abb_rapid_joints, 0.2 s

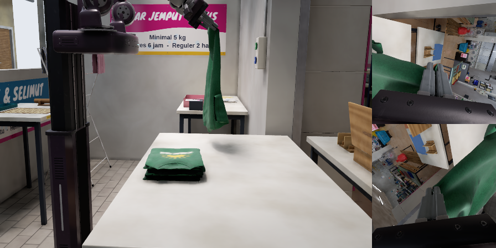R joints -20 -10 44 113 -5 -23 -65, 481 -31 533, 76 31 -58, -64 14 -76, 3. L joints 12 -4 30 127 -5 -28 -96, 483 268 542, 81 13 -57, 58 -7 81, 6. Torso joints 984. Base. Camera 472 -1478 400, -7 98 -18, 100 7 1
T_ROB_R: MoveAbsJ [-19.5,-9.5,44.4,113.2,-5.2,-23.0,-64.8], vmax, fine, tool0;
T_ROB_R: g_MoveTo 2.5;
T_ROB_L: MoveAbsJ [11.8,-3.7,29.6,126.7,-5.0,-28.2,-96.3], vmax, fine, tool0;
T_ROB_L: g_MoveTo 6.5;
Set_torso [983.9];
Set_base [0.0,0.0,0.0];

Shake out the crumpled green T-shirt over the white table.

T_ROB_R: MoveAbsJ [-18.6,-9.5,44.4,113.7,-6.8,-23.6,-64.0], vmax, fine, tool0;
T_ROB_R: g_MoveTo 0.0;
T_ROB_L: MoveAbsJ [12.8,-3.4,29.9,126.4,-6.1,-28.5,-96.3], vmax, fine, tool0;
T_ROB_L: g_MoveTo 3.7;
Set_torso [985.7];
Set_base [-0.1,0.0,0.0];
